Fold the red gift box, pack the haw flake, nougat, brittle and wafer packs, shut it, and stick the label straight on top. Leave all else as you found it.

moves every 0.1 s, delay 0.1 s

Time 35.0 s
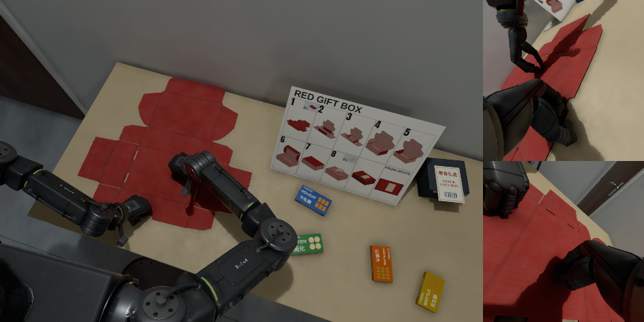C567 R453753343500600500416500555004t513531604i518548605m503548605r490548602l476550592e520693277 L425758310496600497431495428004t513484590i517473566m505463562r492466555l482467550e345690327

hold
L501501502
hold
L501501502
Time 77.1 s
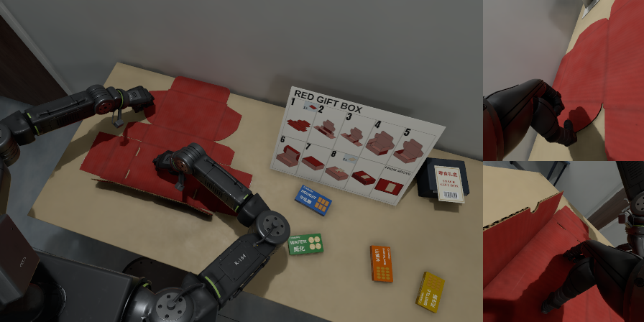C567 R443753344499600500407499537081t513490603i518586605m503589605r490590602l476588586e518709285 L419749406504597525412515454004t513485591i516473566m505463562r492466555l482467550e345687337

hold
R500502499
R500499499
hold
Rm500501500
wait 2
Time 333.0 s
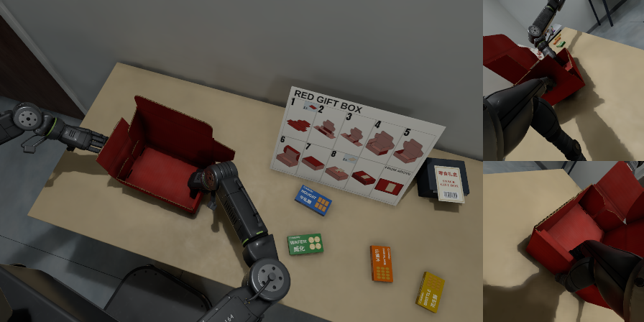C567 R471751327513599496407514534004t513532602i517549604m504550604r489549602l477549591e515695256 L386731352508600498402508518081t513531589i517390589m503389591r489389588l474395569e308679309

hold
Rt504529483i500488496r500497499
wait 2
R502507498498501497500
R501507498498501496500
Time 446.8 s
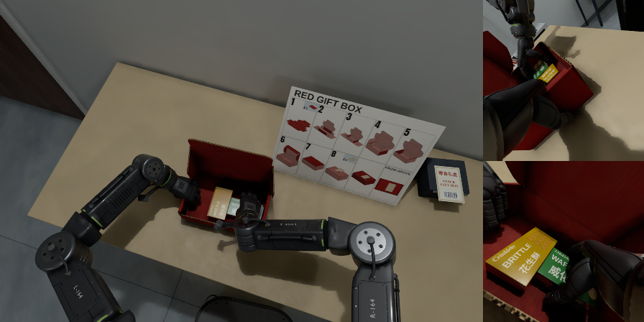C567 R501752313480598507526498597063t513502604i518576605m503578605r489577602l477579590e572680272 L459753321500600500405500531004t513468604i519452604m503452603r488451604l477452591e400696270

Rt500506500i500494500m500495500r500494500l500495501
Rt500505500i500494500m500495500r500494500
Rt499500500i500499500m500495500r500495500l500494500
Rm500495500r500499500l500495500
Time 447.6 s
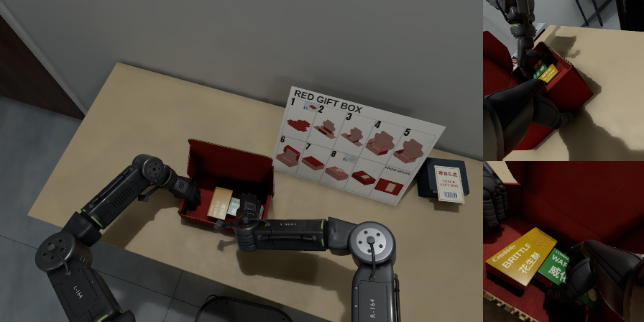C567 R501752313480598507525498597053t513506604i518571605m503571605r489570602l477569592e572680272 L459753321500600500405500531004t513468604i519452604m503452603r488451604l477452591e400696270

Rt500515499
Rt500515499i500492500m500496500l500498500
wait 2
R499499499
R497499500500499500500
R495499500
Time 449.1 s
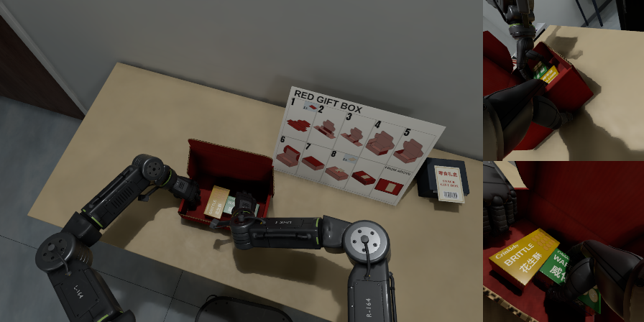C567 R497751314480598506522498597051t513507605i518571606m503571606r489570602l477568591e569680273 L459753321500600500405500531004t513468604i519452604m503452603r488451604l477452591e400697270

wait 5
R501499498
hold
hold
Rt498515498
R501499499
hold
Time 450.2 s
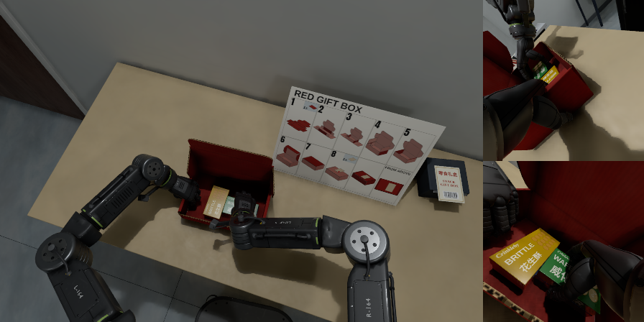C567 R497751314480598506522499598051t513506605i517571606m503570605r489570602l477568591e569680273 L459753321500600500405500531004t513468604i519452604m503452603r488451604l477452591e400697270

Rt498512499i500494499m501497499
Rt499505500i500498500m500499500r500499500l500499500
Rt501500500i500501500m500501500r500501500l500501500
Rt500499500i500502500
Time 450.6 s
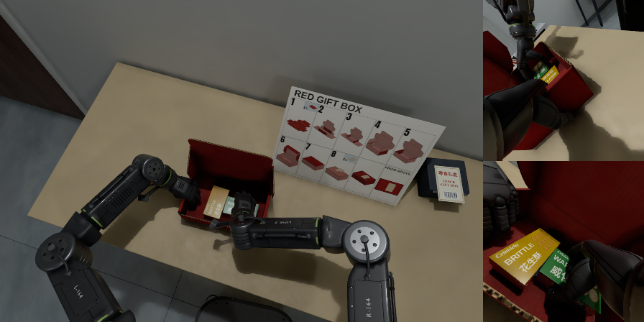C567 R497751314480598506522499598055t513504604i518572605m503572605r489571602l477570591e569680273 L459753321500600500405500531004t513468604i519452604m503452603r488451604l477452591e400697270

Rt500499500i500502500m500502500r500502500l500502500
Rt500498500i500503500m500503500r500503500l500503500
Rt500495500i500505500m500506500r500507500l500506500
Rt500494500i500506500m500507500r500508500l501509499
Rt500496500
Rl500503499
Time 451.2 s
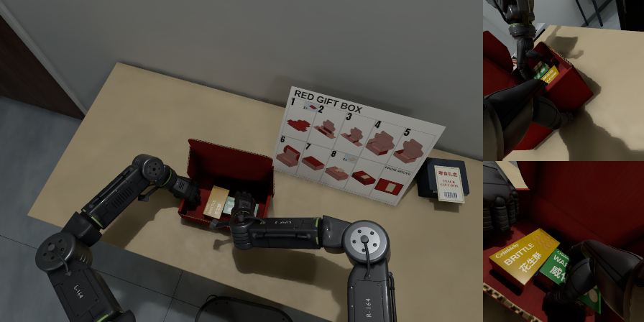C567 R497751314480598506522499598067t513499604i518579605m503579605r489579602l477579590e569680273 L459753321500600500405500531004t513468604i519452604m503452603r488451604l477452591e400697270

Rl499502499
hold
hold
Rl501500500
R501497499l501499501e499498500 Le502498501
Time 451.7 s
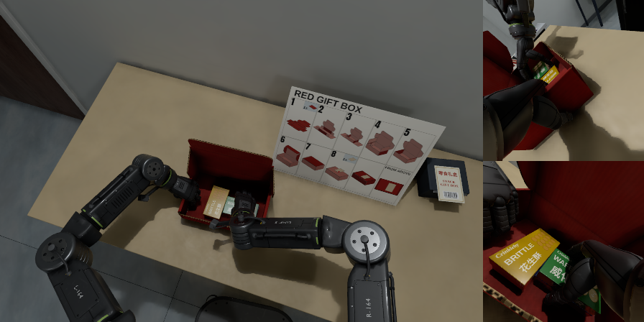C567 R497751314480598506522499598068t513499604i518579605m503579605r489580602l477581589e569680273 L459753321500600500405500531004t513468604i519452604m503452603r488451604l477452591e400697270

R501494499e500495500 Le503496501
R501490499l500501500e500491500 L501500499e504494501
R501487499e499488500 Le504492501
R501483499e499484500 Le505491501
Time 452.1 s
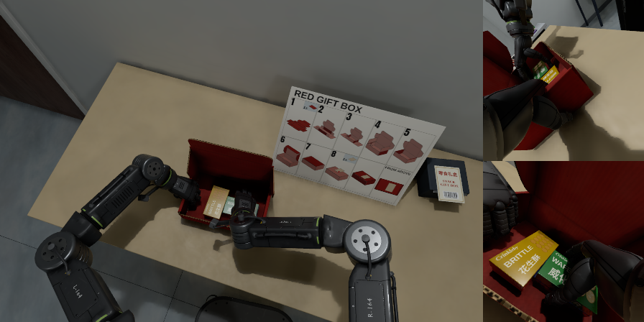C567 R497749314480598506522499598068t513499604i518579605m503579605r489580602l477581590e569677273 L459753321500600500405500531004t513468604i519452604m503452603r488451604l477452591e400695270

R501480499e499481500 Le505489501
R500477499e499479500 Lt501471485i498521489r501501500e506488501
R500476499e499477500 Le507487501
R500474499e499476500 Le508486501
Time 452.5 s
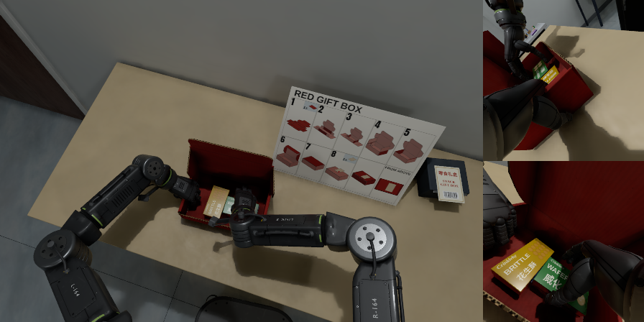C567 R497741314480598506522499598068t513499604i518579605m503579605r489580602l477581589e569670273 L459753321500600500405500531004t512468604i517452604m503452603r489451604l477452591e402691270

R501473499e500474500 Le509485501
R501472499e500473500 Lt503471484i500520489r500499500e509485502
R501472499e500474500 Le509486502
R501473499e500475500 Le509487501
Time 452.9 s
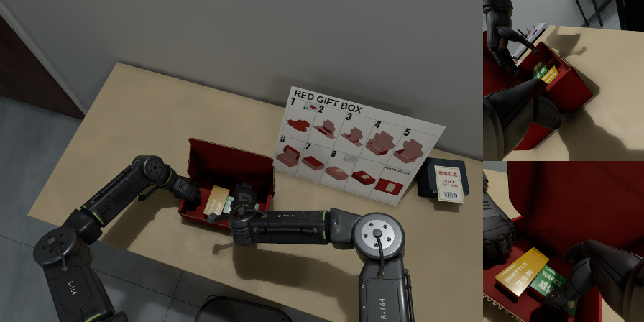C567 R497732314480598506522499598068t513499604i518579605m503579605r489580602l477581589e569661273 L459753321500600500405500531004t511468604i518452604m503452603r489451604l477452591e405685270

R501474499e500476500 Lr500502499e510487501
R501476499e499476500 Lt503471485i499519490m501506498r501505497e511487501
R500478498e499478500 Le511487502
R500481499e499481500 L500499498t504471485m500507497e510489502
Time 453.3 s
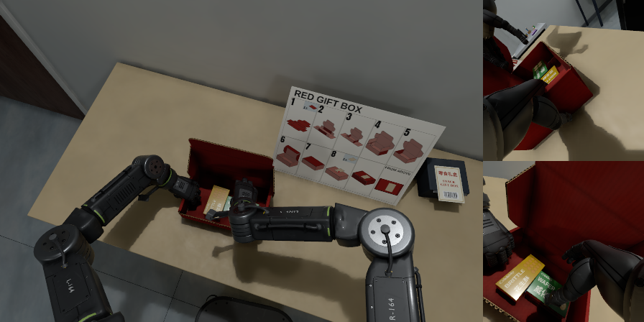C567 R497724314480598506522499598068t513499604i518579605m503579605r489580602l477581589e569652273 L459753321500600499405500531004t511468604i516452604m504452604r490452603l477452591e408681271

R500484499e499485500 Le508491501
R501487499e500488500 Li501519490r500503499e507494501
R501490499e500491500
hold
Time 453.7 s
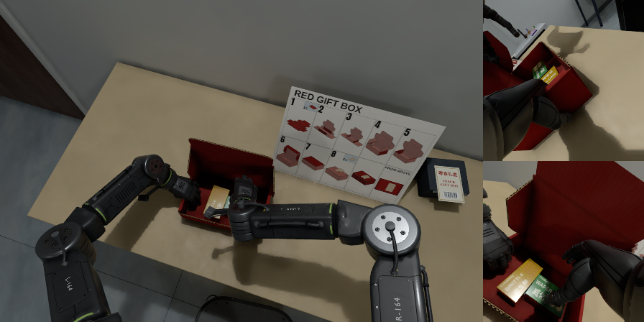C567 R497719314480598506522499598068t513499604i518579605m503579605r489580602l477581589e569648273 L459753321500600499405500531004t511468604i516452604m503452604r490452602l477452591e410678271

hold
hold
R501492497503499501500t500503500i500499500m501498500r501498500
R501484495506499502500t500508500i500493500m501493500r501492500l500495502
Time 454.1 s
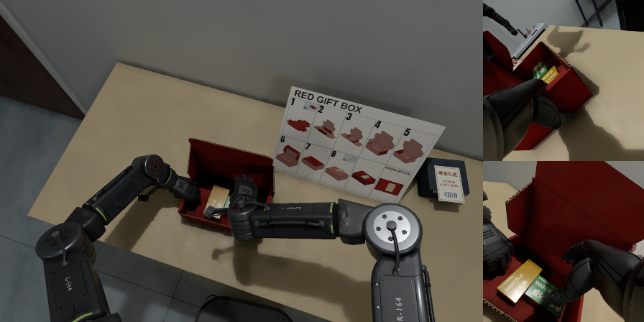C567 R497719314480598506521498598067t513499604i518579605m503579605r489579602l477581589e569647273 L459753321500600500405500531004t511468604i517452604m503452604r489452602l477452591e410678271

R502473491510499504500t500513500i500488500m500488500r500488500l500490502 Lt505471484m501508496r500502500
R502465489514499505500t500505500i500499500m500496500r500495500l500493502e514487498
R503460489516498506500t500506500i500498500m500499500r500496500l500494501e516484497
R503459489516498506500t500501500i500498500m500498500r500498500e515484497
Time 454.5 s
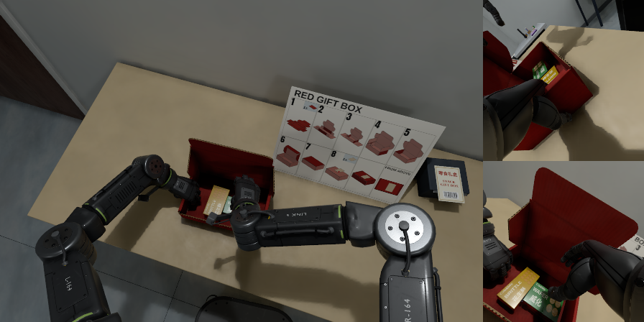C567 R497708312475595520520485597051t513508604i518573606m503572605r490570602l477573592e574643272 L459753321500600500405500531004t512468604i517452604m504452604r489452603l477452591e410678271

R505458492516498506500t500504500i500496500m500495500r500497500l500496500e516485496
R506458493515498506500i500496500e516486495 L501499499t505471484r500501500
R508458497515499506500t500504500i500499500m500499500e518485494
R509459500514499506500t500509499i500496499m500499499e518486494 Le502500501
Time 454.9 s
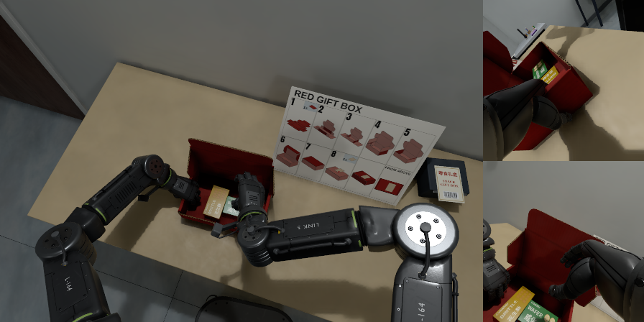C567 R499694310468588536520469593043t513512604i518568606m503567605r490568602l477569592e580638271 L459753321500600500405500531004t512468604i517452604m504452604r489452603l477452591e410678271

R511459502514499505500t500501500i500499500m500499500e518486493 Lr499500500
R511458504514498505500t500498500i500499500m500499500e518485492
R512461507513498505500e518487491 L501499499
R511465512512499505500e517490492
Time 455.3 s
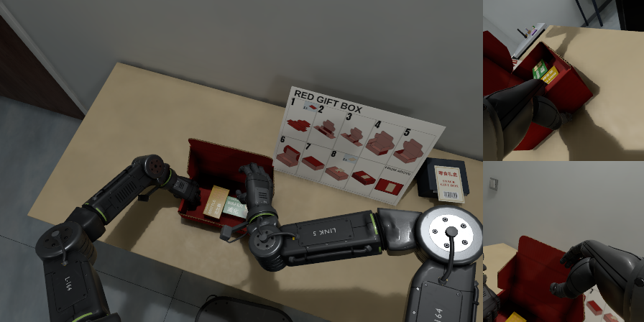C567 R502680312462579548520456588041t513513604i518567605m503566605r490568602l477569592e586633268 L459753321500600500405500531004t512468604i517452604m504452604r488451604l477452591e410678271

R511475522509499503500e511493494 Lt505471484r501499500
R509487531506500502500e507498497
R507503534e502505500 Lt505471485m500506497r501504498
R505514532e498512502 Lr501506497
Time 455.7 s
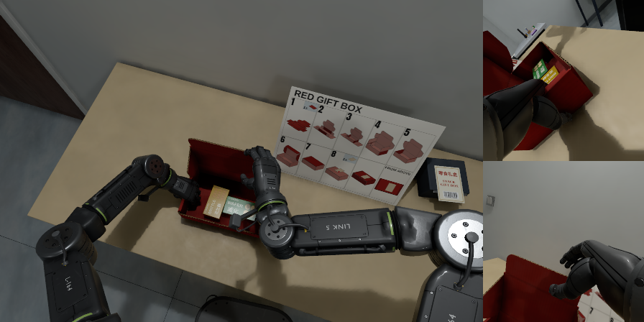C567 R505674322460574554521450584041t513513604i518567605m503566605r490568602l477569592e589631267 L459753321500600500405500531004t512468604i517452604m504452604r489451603l477452591e410677271

R502523524e494517504
R500526515e494519504 Lt505471484m500507496r501503499
R499523508e494516504
R499518504
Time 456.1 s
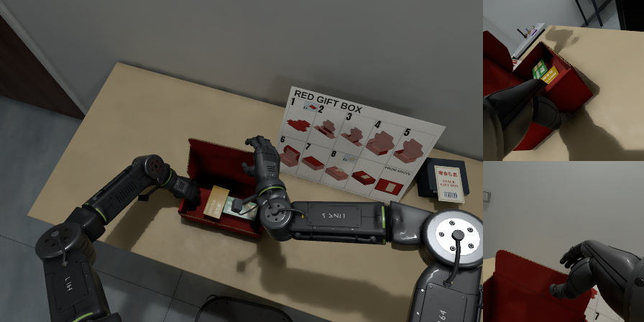C567 R505682329460573555522450584041t513512604i518567605m503566605r490568602l477569592e587637268 L459753321500600500405500531004t512468604i517452604m504452603r489452603l477452591e410678271

R500510502
hold
hold
hold
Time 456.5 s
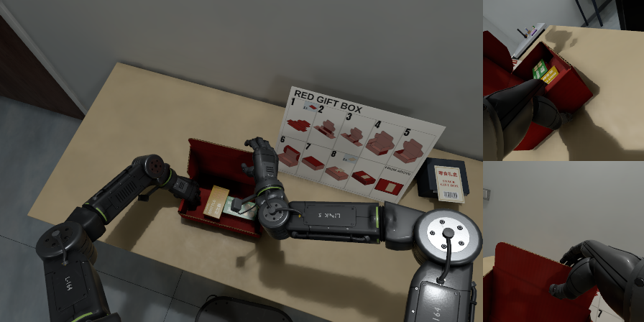C567 R505685330460573555522450584041t513513604i518567605m503566605r490568602l477568592e586639268 L459753321500600500405500531004t512468604i517452604m504452603r490452603l477452591e410677271

Rt500503500i500497500m500497500r500497500l500497500
Rt500505500i500495500m500495500r500495500l500495500
Ri500495500m500495500r500495500l500495500
Rt500504500i500495500m500495500r500495500l500495500
Rt500504500i500495500m500495500r500495500l500495500
Ri500495500m500495500r500495500l500495500
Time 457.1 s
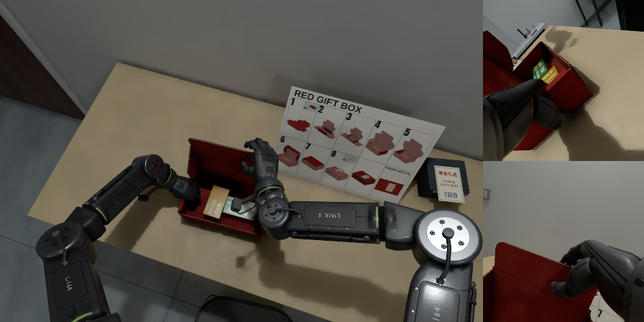C567 R505685330460573555522450584030t513518604i517561605m504560605r490561602l477562592e586639268 L459753321500600500405500531004t512468604i517452604m504452603r490452603l477452591e410677271

Rt500504500i500495500m500495500r500495500l500495500
Rt500504500i500495500m500495500r500495500l500495500
Ri500495500m500495500r500495500l500495500
Rt500504500i500494500m500495500r500495500l500495500 Lt506470484m500508496r500502500
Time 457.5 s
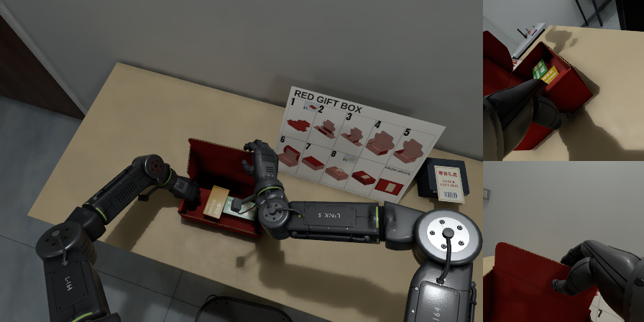C567 R505685330460573555522450584020t513522604i517554605m504554605r490555602l477556592e586639268 L459753321500600500405500531004t512468604i517452604m504452603r490452603l477452591e410677271

Rt500504500i500494500m500495500r500495500l500495500
Rt499504500i500494500m500495500r500495500l500495500
Rt499504500i500494500m500495500r500495500l500495500 Lr499500500
Rt500504500i500494500m500495500r500495500l500495500
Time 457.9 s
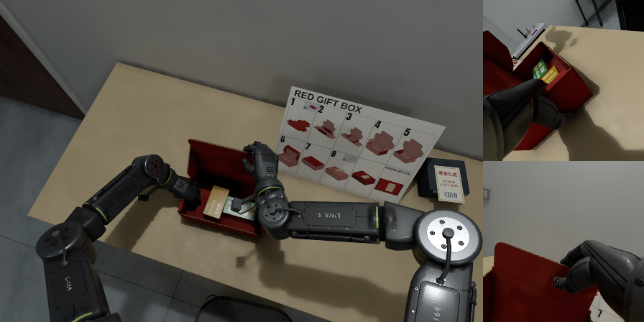C567 R505685330460573555522450584009t513526604i517548606m504548605r490549602l477550592e586639268 L459753321500600500405500531004t513468604i517452604m504452603r489452603l477452591e410677271

Rt500505500i500494499m500495500r500495500l500495500
Rt500505500i500496499m500496500r500495500
Rt500505498i500495498m500499499r500493500l501494500 Lr500499500
Rt502516494i499490496m500497498
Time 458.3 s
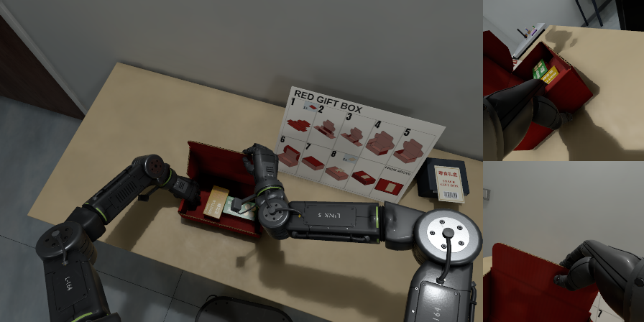C567 R505685330460573555522450584001t513529605i518544606m504543605r490543602l476544592e586639268 L459753321500600500405500531004t513468604i517452604m504452603r488452604l477452591e410677271

Rt503525487i498484493m500495496
Rt503527486i498483492 Lt505471484i500518491m499507497r501505498
R501499498t503527487i498483492m501494497r501495498
Rr501495497
